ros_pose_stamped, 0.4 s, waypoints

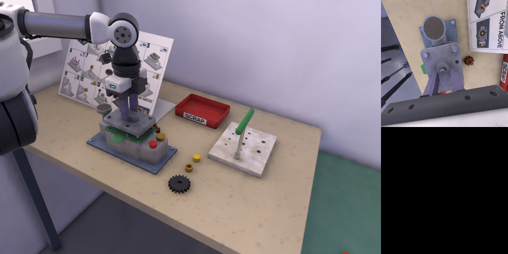R 592 69 122, 0 1 -100, 100 3 0, 26. Base. Camera 124 -336 517, 74 34 -58, 46 -88 7
pose: {position: {x: 0.5915, y: 0.0688, z: 0.1216}, orientation: {x: -0.696, y: -0.718, z: -0.001, w: 0.004}}
gripper: {position: 0.0265}
base: {forward: 0.0000, left: 0.0000, turn_left: 0.000}

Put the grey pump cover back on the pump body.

pose: {position: {x: 0.5907, y: 0.0695, z: 0.1205}, orientation: {x: -0.696, y: -0.718, z: -0.001, w: 0.003}}
gripper: {position: 0.0000}
